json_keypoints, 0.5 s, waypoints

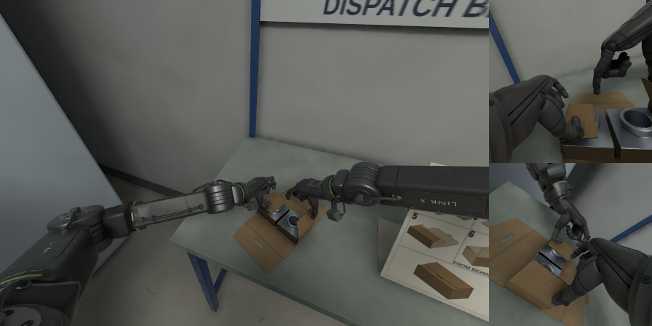R 511 -31 83, 4 8 -100, 51 86 8, 53, tips 11 -7 104, 13 80 105, 5 37 62, -8 34 55, -18 33 50. L 544 50 59, 22 -60 -77, -93 10 -34, 25, tips 14 -13 90, 13 -66 91, 5 -37 62, -8 -34 55, -17 -33 50. Base. Camera 135 24 536, 73 21 -64, 28 -96 0
{"right": {"points": [506.6, -39.6, 202.1, 492.6, -61.7, 79.5, 529.5, 0.6, 85.6], "thumb": [11.0, -7.0, 103.5], "index": [12.8, 79.6, 104.5], "middle": [5.2, 36.8, 62.0], "ring": [-8.3, 33.6, 55.2], "little": [-18.1, 32.6, 50.0]}, "left": {"points": [517.6, 122.5, 151.3, 522.4, 52.3, 51.5, 564.9, 47.9, 67.0], "thumb": [13.9, -13.3, 89.9], "index": [13.2, -65.8, 91.3], "middle": [5.0, -36.9, 62.0], "ring": [-8.0, -33.9, 55.5], "little": [-17.5, -32.9, 50.1]}, "base": [0.0, 0.0, 0.000]}

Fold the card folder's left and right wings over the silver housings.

{"right": {"points": [525.9, -10.5, 181.5, 509.0, -39.2, 61.4, 543.5, 19.0, 61.6], "thumb": [12.8, -2.0, 104.0], "index": [12.6, 81.3, 104.4], "middle": [5.2, 36.8, 62.1], "ring": [-8.4, 33.6, 55.3], "little": [-17.9, 32.6, 50.1]}, "left": {"points": [518.0, 122.9, 150.2, 522.9, 52.8, 50.3, 565.6, 48.4, 66.0], "thumb": [16.1, -12.1, 90.0], "index": [13.0, -65.7, 91.2], "middle": [5.0, -36.4, 62.5], "ring": [-8.0, -33.9, 55.1], "little": [-17.3, -32.9, 50.3]}, "base": [0.0, -0.1, 0.000]}
